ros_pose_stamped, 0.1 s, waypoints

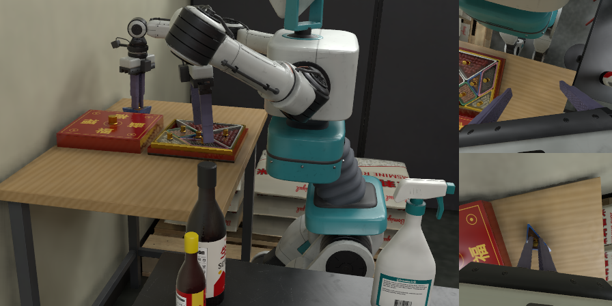R 628 -344 42, 4 -1 -100, -35 -94 0, 14. L 285 147 143, -8 -4 -100, -39 92 0, 128. Base. Camera 3 1379 562, 16 -92 -36, -98 -18 3
right_pose: {position: {x: 0.6281, y: -0.3438, z: 0.0421}, orientation: {x: 0.984, y: -0.176, z: 0.022, w: 0.004}}
right_gripper: {position: 0.0137}
left_pose: {position: {x: 0.2848, y: 0.1475, z: 0.1433}, orientation: {x: 0.198, y: -0.979, z: 0.009, w: 0.043}}
left_gripper: {position: 0.1280}
base: {forward: 0.0000, left: 0.0000, turn_left: 0.000}

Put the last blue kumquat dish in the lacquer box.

right_pose: {position: {x: 0.6281, y: -0.3438, z: 0.0621}, orientation: {x: 0.984, y: -0.176, z: 0.026, w: 0.005}}
right_gripper: {position: 0.0000}
left_pose: {position: {x: 0.2842, y: 0.1470, z: 0.1429}, orientation: {x: 0.198, y: -0.979, z: 0.009, w: 0.043}}
base: {forward: 0.0001, left: 0.0000, turn_left: 0.000}
